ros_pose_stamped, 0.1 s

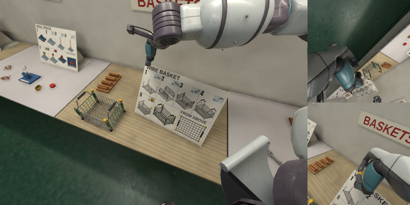R 633 -250 1158, 22 15 -96, 84 -53 11, 3, tips 25 40 133, 27 71 136, 9 56 78. L 522 592 1136, 33 -94 3, 5 5 100, 5, tips 24 -40 133, 27 -76 136, 9 -54 93. Base. Head -27 51. Camera 159 -35 1480, 56 -29 -77, -46 -89 0
right_pose: {position: {x: 0.6330, y: -0.2495, z: 1.1576}, orientation: {x: -0.864, y: -0.485, z: -0.133, w: 0.011}}
right_gripper: {position: 0.0029}
right_thumb: {thumb_x: 0.0254, thumb_y: 0.0402, thumb_z: 0.1330}
right_index: {index_x: 0.0270, index_y: 0.0710, index_z: 0.1358}
right_middle: {middle_x: 0.0088, middle_y: 0.0560, middle_z: 0.0784}
left_pose: {position: {x: 0.5223, y: 0.5918, z: 1.1356}, orientation: {x: 0.684, y: 0.137, z: 0.098, w: 0.710}}
left_gripper: {position: 0.0046}
left_thumb: {thumb_x: 0.0243, thumb_y: -0.0402, thumb_z: 0.1334}
left_index: {index_x: 0.0266, index_y: -0.0759, index_z: 0.1359}
left_middle: {middle_x: 0.0090, middle_y: -0.0544, middle_z: 0.0927}
base: {forward: 0.0000, left: 0.0000, turn_left: 0.000}
head: {pan: -0.474, tilt: 0.885}

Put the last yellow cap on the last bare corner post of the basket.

right_pose: {position: {x: 0.6446, y: -0.1963, z: 1.1543}, orientation: {x: -0.814, y: -0.565, z: -0.135, w: 0.031}}
right_gripper: {position: 0.0000}
right_thumb: {thumb_x: 0.0261, thumb_y: 0.0443, thumb_z: 0.1316}
right_index: {index_x: 0.0281, index_y: 0.0673, index_z: 0.1334}
right_middle: {middle_x: 0.0088, middle_y: 0.0560, middle_z: 0.0783}
left_pose: {position: {x: 0.5225, y: 0.5917, z: 1.1356}, orientation: {x: 0.684, y: 0.137, z: 0.098, w: 0.710}}
left_gripper: {position: 0.0047}
left_thumb: {thumb_x: 0.0243, thumb_y: -0.0410, thumb_z: 0.1335}
left_index: {index_x: 0.0262, index_y: -0.0763, index_z: 0.1362}
left_middle: {middle_x: 0.0090, middle_y: -0.0545, middle_z: 0.0928}
base: {forward: 0.0002, left: -0.0001, turn_left: 0.000}
